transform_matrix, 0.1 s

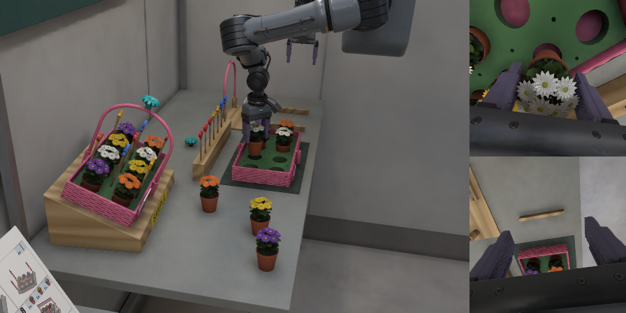R 240 -460 282, 0 0 -100, -100 -1 0, 93. L 346 -26 114, 0 0 -100, 71 71 0, 68. Base. Camera 92 1612 834, 18 -88 -43, -98 -21 3
right matrix: 0.006 -1.000 0.000 0.240 -1.000 -0.006 -0.001 -0.460 0.001 0.000 -1.000 0.282; gripper: 0.093
left matrix: -0.707 0.707 0.000 0.346 0.707 0.707 0.000 -0.026 0.000 0.000 -1.000 0.114; gripper: 0.068
base: 0.000 0.000 0.000

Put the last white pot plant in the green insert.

left matrix: -0.707 0.707 0.000 0.346 0.707 0.707 0.001 -0.026 0.000 0.001 -1.000 0.092; gripper: 0.062
